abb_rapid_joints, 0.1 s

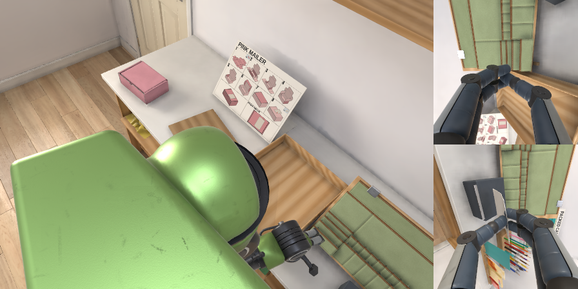R joints -39 -21 128 -5 -95 22, 393 -36 197, 76 22 -62, 59 17 79, 0, tips 0 -5 144, 12 7 146, -12 7 146. L joints -6 -24 129 -2 -89 5, 446 198 204, 83 0 -56, -56 1 -83, 0, tips 0 -1 142, 12 -1 144, -12 0 145. Torso joints 731. Base. Camera 7 76 1089, 31 52 -80, 88 -47 4
T_ROB_R: MoveAbsJ [-38.7,-21.3,127.7,-4.7,-95.5,21.6], vmax, fine, tool0;
T_ROB_R: g_MoveTo 0.0;
T_ROB_R: Set_thumb [0.0,-5.3,143.5];
T_ROB_R: Set_index [11.5,6.5,146.4];
T_ROB_R: Set_middle [-11.5,6.8,146.0];
T_ROB_L: MoveAbsJ [-5.7,-24.4,129.3,-1.6,-88.7,5.1], vmax, fine, tool0;
T_ROB_L: g_MoveTo 0.0;
T_ROB_L: Set_thumb [0.0,-0.6,141.7];
T_ROB_L: Set_index [11.5,-1.0,144.5];
T_ROB_L: Set_middle [-11.5,-0.2,144.5];
Set_torso [731.3];
Set_base [0.0,0.0,0.0];

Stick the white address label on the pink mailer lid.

T_ROB_R: MoveAbsJ [-39.2,-21.1,127.6,-4.9,-95.6,22.0], vmax, fine, tool0;
T_ROB_R: g_MoveTo 0.5;
T_ROB_R: Set_thumb [0.0,5.0,138.4];
T_ROB_R: Set_index [11.5,-5.7,140.0];
T_ROB_R: Set_middle [-11.5,-4.3,140.7];
T_ROB_L: MoveAbsJ [-5.1,-24.5,129.3,-1.4,-88.6,4.6], vmax, fine, tool0;
T_ROB_L: Set_thumb [0.0,-20.4,128.8];
T_ROB_L: Set_index [11.5,15.7,134.6];
T_ROB_L: Set_middle [-11.5,17.9,134.4];
Set_base [-1.1,11.9,0.4];
